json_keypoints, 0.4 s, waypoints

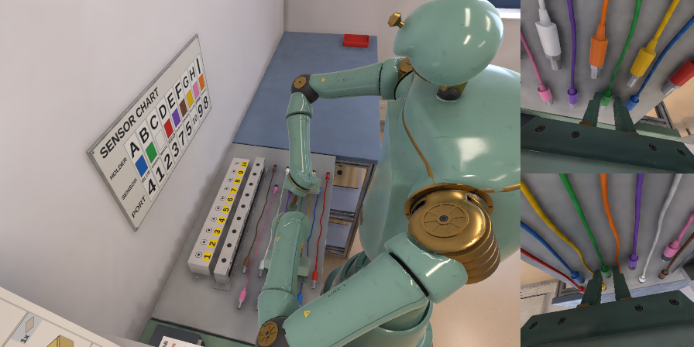R 330 -174 18, 0 -59 -81, 100 0 0, 20. L 327 215 17, 0 42 -91, -100 0 0, 24. Base. Camera 269 549 836, 20 -67 -72, -97 -24 -5
{"right": {"points": [329.8, -103.2, 115.1, 310.0, -173.9, 18.1, 349.7, -173.9, 18.1]}, "left": {"points": [327.2, 164.3, 125.9, 305.0, 214.6, 17.0, 348.7, 214.8, 17.0]}, "base": [0.0, 0.0, 0.000]}

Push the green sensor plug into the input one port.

{"right": {"points": [330.8, -103.6, 115.0, 320.2, -173.8, 17.7, 340.2, -173.9, 17.7]}, "left": {"points": [327.4, 164.5, 126.0, 317.0, 214.7, 17.1, 337.0, 214.8, 17.0]}, "base": [0.3, -0.2, 0.000]}
